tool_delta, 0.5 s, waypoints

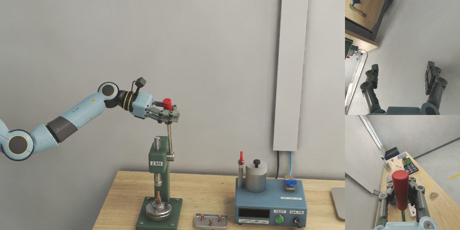R 10 670 1666, 95 22 -22, -28 33 -90, 0. L -807 924 2106, 77 54 35, -52 21 83, 104. Camera 1084, 0 37 93, 100 1 0

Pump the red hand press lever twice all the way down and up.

R489436482495507466540 L500501500501500500500
